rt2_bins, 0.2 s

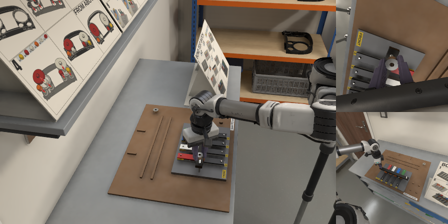R 643 181 103, 0 0 -100, 83 56 0, 22. Base. Camera 573 1006 915, 17 -78 -60, -98 -20 -2

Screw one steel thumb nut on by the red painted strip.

0 127 128 128 128 128 128 226 128 128 128
